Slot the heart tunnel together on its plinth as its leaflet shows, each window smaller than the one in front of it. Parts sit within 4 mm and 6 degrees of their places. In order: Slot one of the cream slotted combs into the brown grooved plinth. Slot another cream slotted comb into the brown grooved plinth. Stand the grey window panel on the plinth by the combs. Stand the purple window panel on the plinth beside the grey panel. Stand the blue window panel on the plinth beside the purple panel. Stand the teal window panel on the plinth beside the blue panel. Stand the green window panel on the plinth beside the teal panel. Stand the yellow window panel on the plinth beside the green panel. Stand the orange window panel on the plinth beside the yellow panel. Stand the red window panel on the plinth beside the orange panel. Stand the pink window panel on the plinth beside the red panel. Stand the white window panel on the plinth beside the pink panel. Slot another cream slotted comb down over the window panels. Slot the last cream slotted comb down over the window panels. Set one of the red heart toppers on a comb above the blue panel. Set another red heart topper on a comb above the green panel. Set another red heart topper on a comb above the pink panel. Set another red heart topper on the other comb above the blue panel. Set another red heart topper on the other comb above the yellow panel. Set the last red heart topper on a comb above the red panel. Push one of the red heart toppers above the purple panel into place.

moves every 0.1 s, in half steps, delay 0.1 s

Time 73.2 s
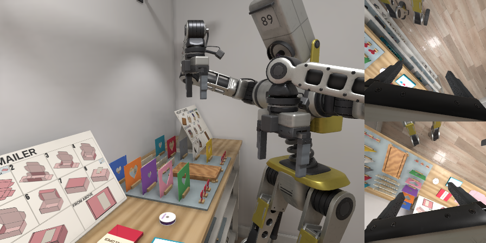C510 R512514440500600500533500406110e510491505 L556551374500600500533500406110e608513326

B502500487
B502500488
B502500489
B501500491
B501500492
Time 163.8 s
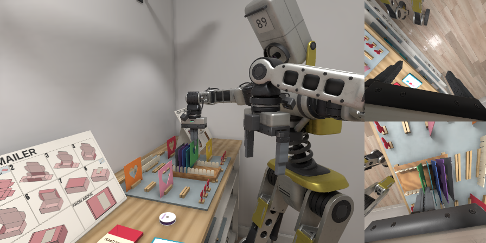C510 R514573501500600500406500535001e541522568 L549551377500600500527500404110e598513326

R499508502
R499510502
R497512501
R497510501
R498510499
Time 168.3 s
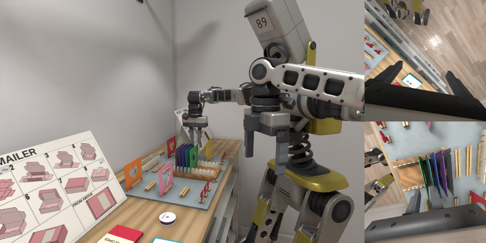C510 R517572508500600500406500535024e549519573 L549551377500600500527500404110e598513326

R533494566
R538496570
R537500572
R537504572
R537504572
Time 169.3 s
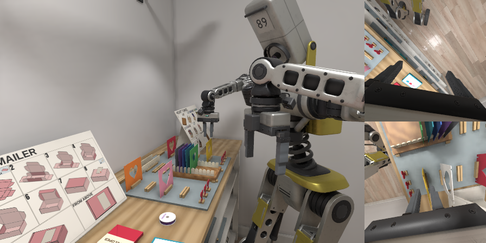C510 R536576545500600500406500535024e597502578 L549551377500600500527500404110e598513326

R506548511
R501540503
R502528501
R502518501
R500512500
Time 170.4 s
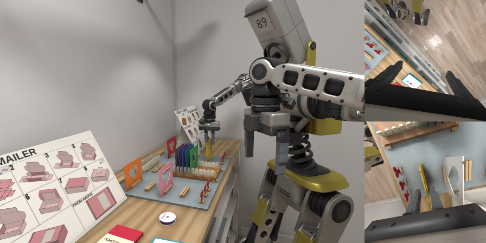C510 R537586547500600500406500535001e594502579 L549551377500600500527500404110e598513326

hold
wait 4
R500496500
R500488500e512504499
R502478501
R500468500
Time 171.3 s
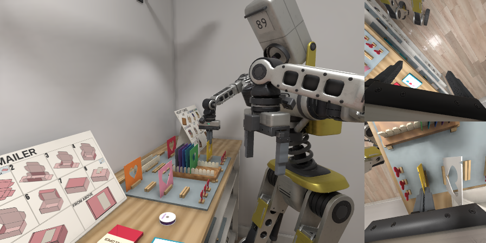C510 R537584547500600500406500535001e596502578 L549551377500600500527500404110e598514327

R498456499
R496448494
R488454474
R478466452
R472482436
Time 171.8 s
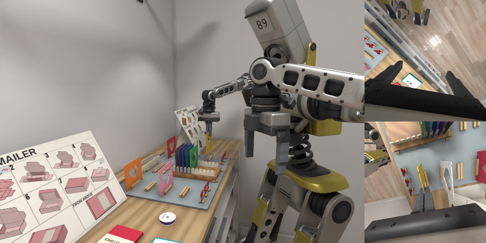C510 R534572541500600500406500535001e594503579 L549551377500600500527500404110e598514327

R472496432
R471502429
R469502429
R469502429
R470504427
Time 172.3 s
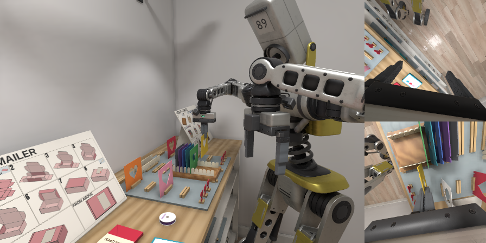C510 R526571522500600500406500535001e569512579 L549551377500600500527500404110e598514327

R470504427e402538475
R468502430
R473502439
R480502449e440522468
R486502463499500502500
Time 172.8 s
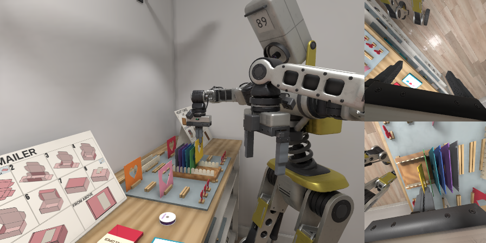C510 R519572505500600500406500535001e549520572 L549551377500600500527500404110e598513326

R490506473
R495506482
R496504489
hold
hold
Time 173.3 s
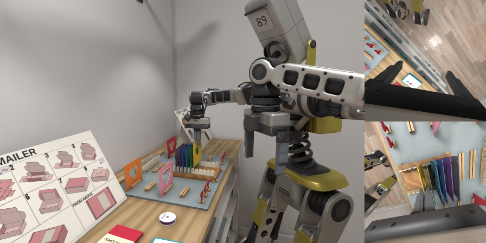C510 R517573499500600500406500535001e541523567 L549551377500600500527500404110e598512326

hold
R500502500
R501506498
R501508498
R501510498
R500510500
R502510501
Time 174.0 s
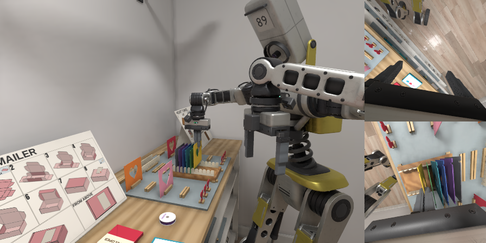C510 R518575499500600500406500535001e541524567 L549551377500600500527500404110e598512326

R502510501
R500510500
R498510499
R500508500
R500508500
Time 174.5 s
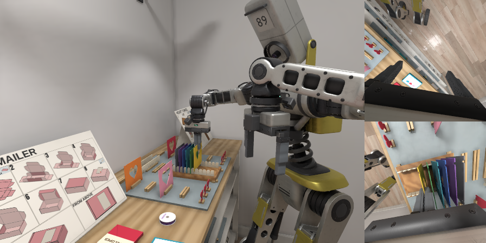C510 R518578499500600500406500535001e541525567 L549551377500600500527500404110e598512326

R500510500
R500510500
R500508500
R500508500
R500506500
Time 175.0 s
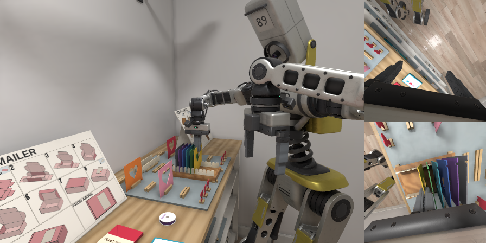C510 R518581499500600500406500535001e541525567 L549551377500600500527500404110e598512326

R500506500
hold
R501504498
hold
hold
R500500500
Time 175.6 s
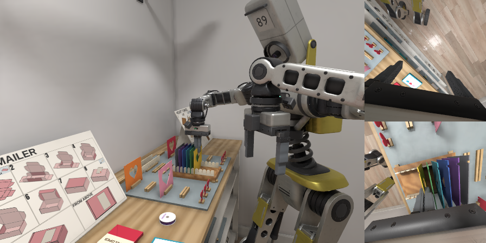C510 R518581499500600500406500535001e541526567 L549551377500600500527500404110e598512326

hold
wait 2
R500500500500500500514
R500500500500500500508
hold
hold
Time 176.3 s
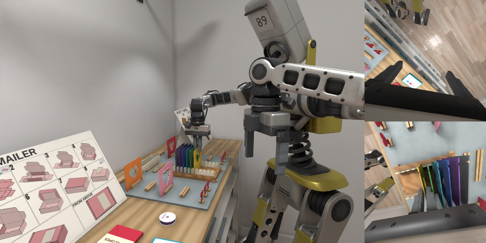C510 R518581499500600500406500535008e541526567 L549551377500600500527500404110e598512326

hold
hold
R500498500
R500494500
R500486500
R500474500
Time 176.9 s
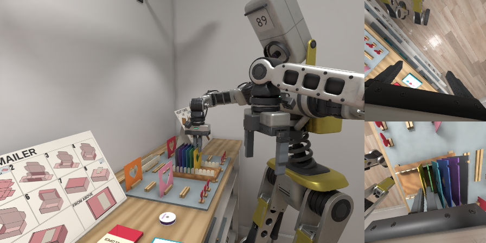C510 R518580499500600500406500535008e541525567 L549551377500600500527500404110e598512326

R500468500
R500468500
R500474500
R500486500
hold
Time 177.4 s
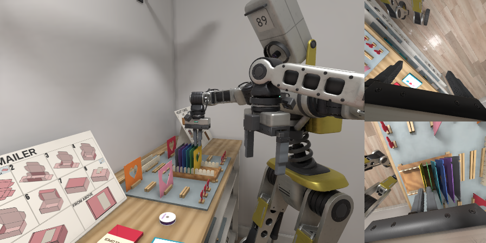C510 R518573499499600500406500535008e541523567 L549551377500600500527500404110e598512326

hold
R491500496500500500516
R477498492
R462496487
R449494481
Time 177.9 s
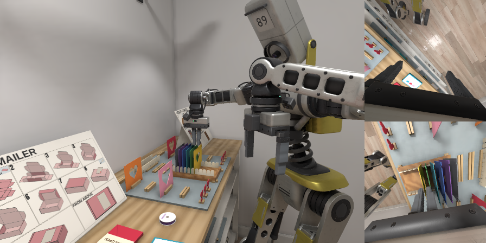C510 R514572498500600500406500535008e538525565 L549551377500600500527500404110e598512326

R437496475
R425496472
R420496468
R421496466
R422498469
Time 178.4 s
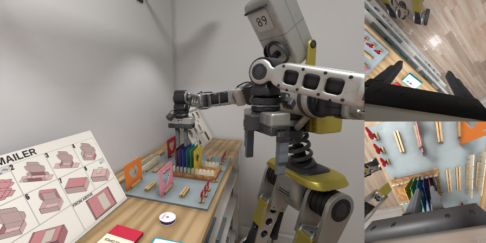C510 R497571491500600500406500535024e528527555 L549551377500600500527500404110e598512326

R419500470
R420502468
R421502466
R420504468
R418504469
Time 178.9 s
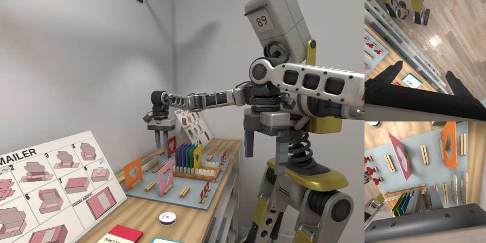C510 R473571481500600500406500535024e516528535 L549551377500600500527500404110e598512326

R418504469
R420504468
R423514467
R432528471
R459544483
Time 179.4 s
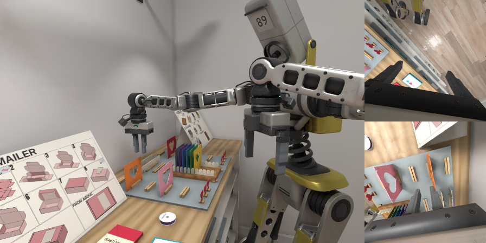C510 R452574472501600500406501535024e509525511 L549551377500600500527500404110e598512326

R483552494
R496548500
R499536502
R499522502
R499512502
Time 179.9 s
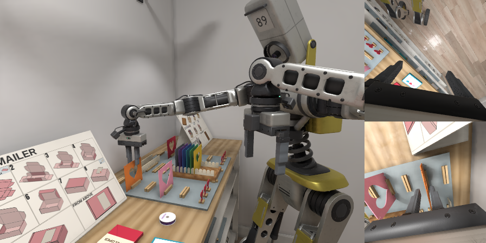C510 R448585471500600500406500535024e510529508 L549551377500600500527500404110e598512326

R500506500
hold
hold
hold
R500500500500500500476
hold
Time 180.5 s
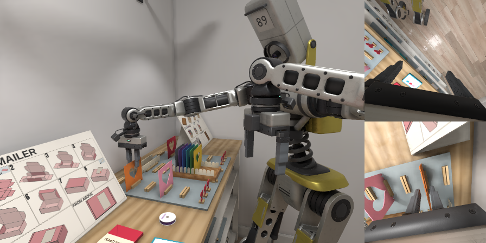C510 R448586471500600500406500535024e510529508 L549551377500600500527500404110e598512326

hold
hold
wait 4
R500494500
R500488500
R500476500
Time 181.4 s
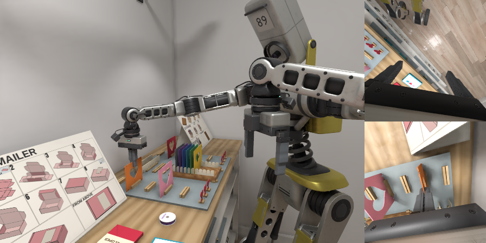C510 R448586471500600500406500535001e510529508 L549551377500600500527500404110e598512326

R503466499
R502450501
R499434502
R498422499
R501414498
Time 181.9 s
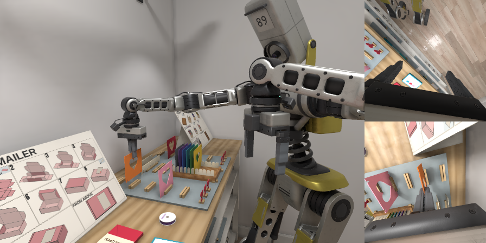C510 R448572471499600500406499535001e509521509 L549551377500600500527500404110e598512326

R502412501
R505416503
R528430511
R553446520
R571470528e514494585
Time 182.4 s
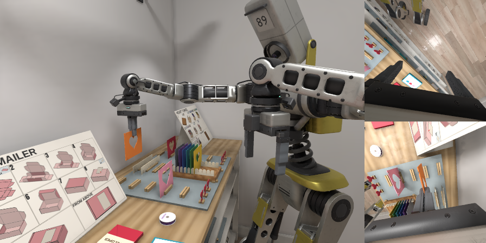C510 R453550472499600500406499535001e509513516 L549551377500600500527500404110e598512326

R580492528e521484593
R584504528e527480589 Le500500500
R586506528
R584506532
R582504533
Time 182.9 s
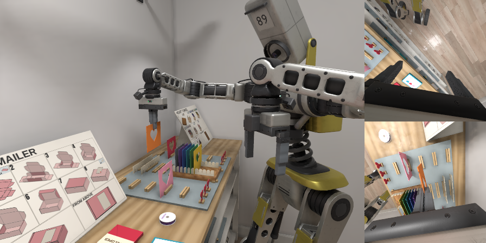C510 R474548480499600500406499535001e516511539 L549551377500600500527500404110e598512326

R584502532
R585500530
R586500528
R583500529e539496549
R583502529
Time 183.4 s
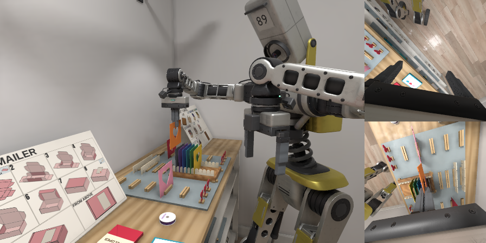C510 R497548489499600500406499535001e526512554 L549551377500600500527500404110e598513326

R583500529
R576500526
R562502522
R548504515
R538504513
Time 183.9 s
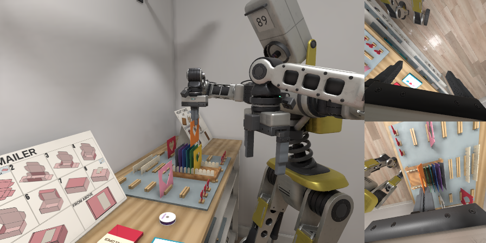C510 R517548496499600500406499535001e536512564 L549551377500600500527500404110e598513326

R526502510
R515502505
R506506501
R502514501
R500528500
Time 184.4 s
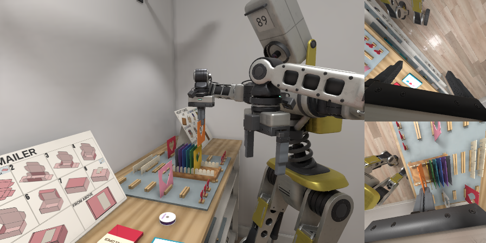C510 R522549498499600500406499535001e538512566 L549551377500600500527500404110e598513326

R501544498
R500560500
R498570499
R498566499
R501552498
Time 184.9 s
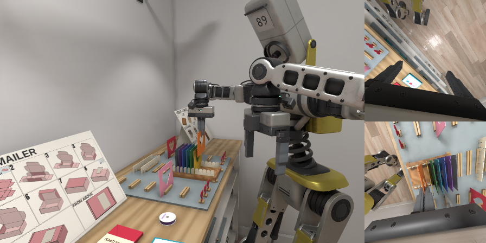C510 R522564498500600500406500535001e540517567 L549551377500600500527500404110e598513326

R500538500
R499528502
R499518502
R500510500
hold
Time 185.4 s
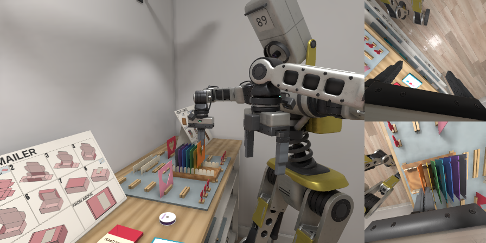C510 R522573498500600500406500535001e540519567 L549551377500600500527500404110e598513326

hold
R500500500
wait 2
R500504500
R499508502
R499510502
R499508502
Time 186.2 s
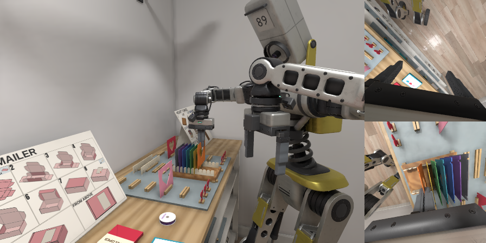C510 R522575498500600500406500535001e541520568 L549551377500600500527500404110e598513326

R499508502
R500510500
R500510500
R500510500
R501510498
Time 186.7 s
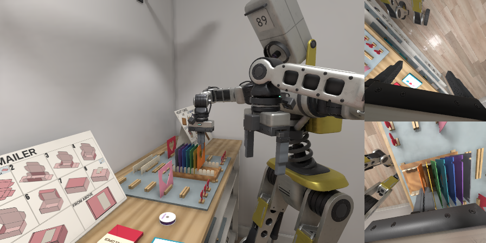C510 R522577498500600500406500535001e541520568 L549551377500600500527500404110e598513326

R503510499
R500510500
R500510500
R500510500
R500508500
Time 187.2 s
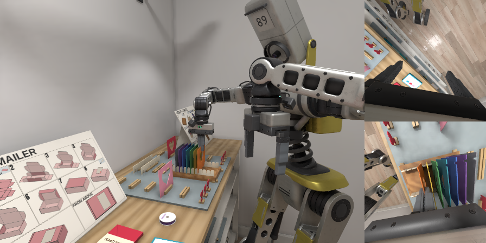C510 R522580498500600500406500535001e541521567 L549551377500600500527500404110e598513326

R500506500
R500506500
R500506500
R500504500
hold
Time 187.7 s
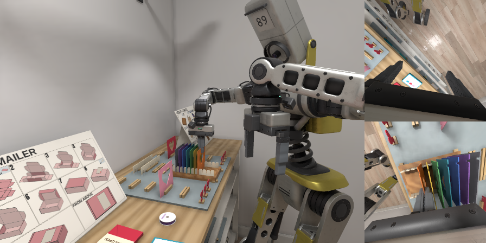C510 R522581498500600500406500535001e541522567 L549551377500600500527500404110e598513326

hold
R500500500
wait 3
R500500500500500500514
R500500500500500500508
hold
hold
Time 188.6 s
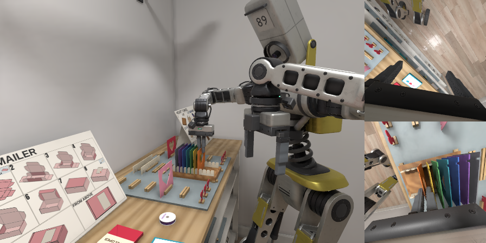C510 R522581498500600500406500535008e541522567 L549551377500600500527500404110e598513326

hold
hold
R500498500
R500494500
R501488498
